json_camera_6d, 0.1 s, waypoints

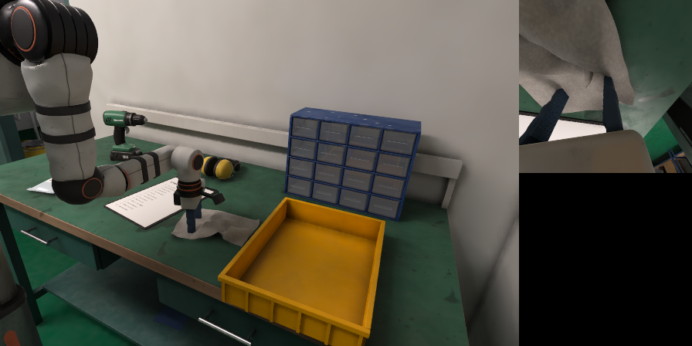R -196 159 869, -4 93 37, -3 37 -93, 70. Camera 1329, 4 -92 -39
{"arm": {"position": [-0.196, 0.159, 0.869], "rotation": [0.999, 0.048, -0.015, -0.032, 0.373, -0.927], "gripper": 0.070}}

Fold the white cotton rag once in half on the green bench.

{"arm": {"position": [-0.196, 0.161, 0.869], "rotation": [0.998, 0.054, -0.013, -0.032, 0.365, -0.931], "gripper": 0.073}}
